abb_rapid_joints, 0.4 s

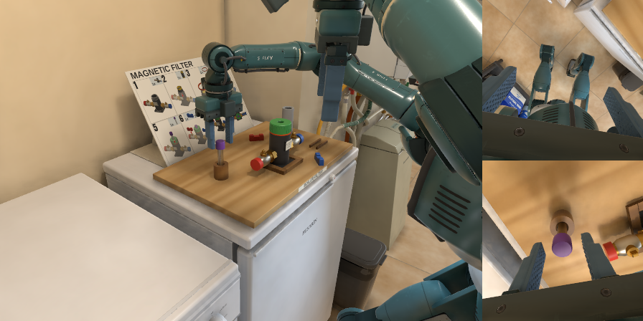R joints 118 26 -114 62 -63 93 73, 571 -208 127, 0 0 -100, -66 -75 0, 46. L joints 136 22 -84 82 133 -115 73, 345 75 331, 0 0 -100, 0 -100 0, 110. Torso joints 257. Base. Camera 391 572 474, 14 -88 -45, -99 -16 0
T_ROB_R: MoveAbsJ [117.8,26.2,-113.7,62.2,-63.1,92.8,72.7], vmax, fine, tool0;
T_ROB_R: g_MoveTo 46.2;
T_ROB_L: MoveAbsJ [136.0,21.7,-84.0,82.5,133.1,-114.9,73.3], vmax, fine, tool0;
T_ROB_L: g_MoveTo 110.0;
Set_torso [256.6];
Set_base [0.0,0.0,0.0];

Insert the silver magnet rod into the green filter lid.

T_ROB_R: MoveAbsJ [117.6,26.3,-113.8,62.4,-63.2,92.5,72.7], vmax, fine, tool0;
T_ROB_R: g_MoveTo 13.2;
Set_base [-0.2,0.0,0.0];
